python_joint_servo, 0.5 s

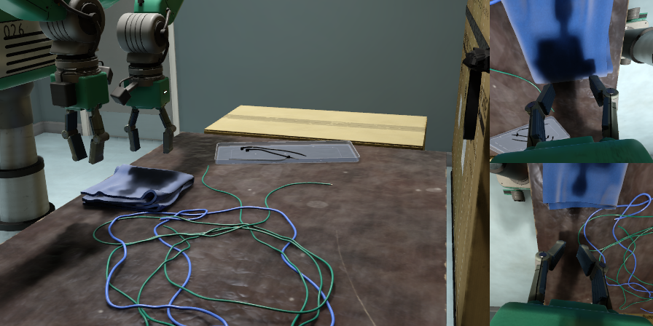R joints 128 42 48 134 -78 -62 -2, 350 -231 120, 0 0 -100, 99 -16 0, 22. L joints 118 -3 58 107 -67 -52 7, 364 -36 78, 0 0 -100, -100 -6 0, 56. Torso joints 363. Base. Camera 858 -978 396, -29 90 -32, 95 30 -2
right.servo_j([2.233, 0.733, 0.842, 2.340, -1.369, -1.078, -0.029])
right.gripper.move(0.022)
left.servo_j([2.064, -0.052, 1.005, 1.860, -1.169, -0.913, 0.120])
left.gripper.move(0.056)
torso.move(0.363)
base.move(0.000, 0.000, 0.000)

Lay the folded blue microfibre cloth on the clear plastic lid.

right.servo_j([2.234, 0.731, 0.841, 2.340, -1.372, -1.078, -0.025])
left.servo_j([2.039, -0.070, 0.979, 1.850, -1.192, -0.888, 0.110])
left.gripper.move(0.044)
